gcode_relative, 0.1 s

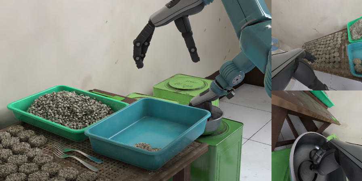R 337 -508 358, 1 0 -100, 94 -35 1, 15, tips 15 32 124, 21 61 125, 4 62 125. L 577 84 791, 0 0 -100, -100 0 0, 96, tips 15 12 123, 21 -106 124, 4 -106 125. Camera 756 968 1055, -12 -93 -35, -99 13 -2

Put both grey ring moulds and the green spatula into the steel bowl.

T1 G91 G1 X-0.3 Y0.1 Z1.9 A0.0 B0.0 C0.0 S18.2
T1 M100 (thumb) 0.3 -3.3 0.0
T1 M100 (index) 0.0 2.2 0.0
T1 M100 (middle) 0.0 1.9 0.0
